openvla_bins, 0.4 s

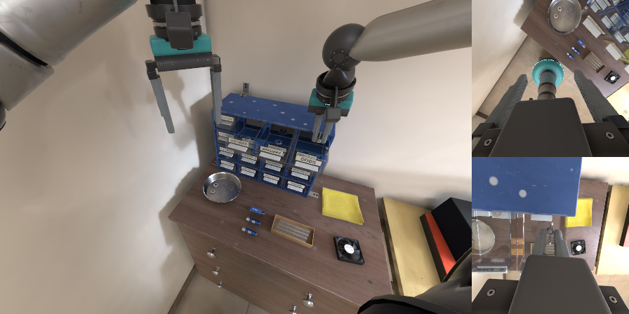R 228 -53 482, 19 58 80, 90 22 -37, 12. L -79 -69 340, 0 74 67, 93 -24 27, 80. Camera 586, 0 -74 -67

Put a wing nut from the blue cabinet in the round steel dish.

126 123 121 128 128 128 0 128 128 128 128 128 128 255
